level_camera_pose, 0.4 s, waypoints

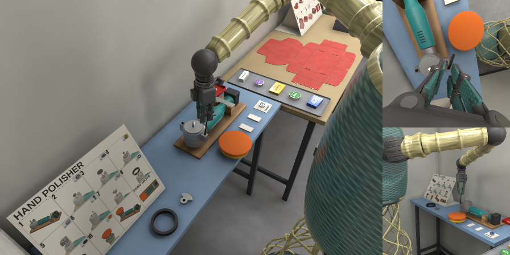R 23 730 794, 0 100 0, 35 0 -94, 16. Base. Camera 929, -3 71 71, 100 4 0
R506682449500600500535500406016 B500500500

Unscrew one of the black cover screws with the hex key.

R506678449500600500532500405016
